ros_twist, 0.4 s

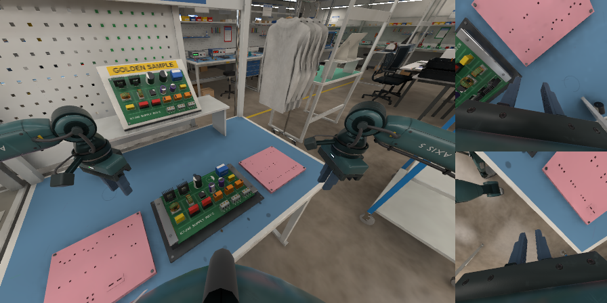R 400 -300 126, 0 0 -100, 100 1 0, 18. L 399 299 123, 0 -1 -100, 34 94 -1, 41. Base. Camera 115 -2 481, 78 -2 -63, -3 -100 0

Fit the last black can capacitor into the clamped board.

right_twist: {linear: {x: 0.000, y: 0.000, z: 0.000}, angular: {x: 0.00, y: 0.00, z: 0.00}}
right_gripper: {position: 0.018}
left_twist: {linear: {x: 0.000, y: 0.000, z: 0.000}, angular: {x: 0.00, y: 0.00, z: 0.00}}
left_gripper: {position: 0.041}
cmd_vel: {linear: {x: -0.007, y: 0.042}, angular: {z: -0.128}}
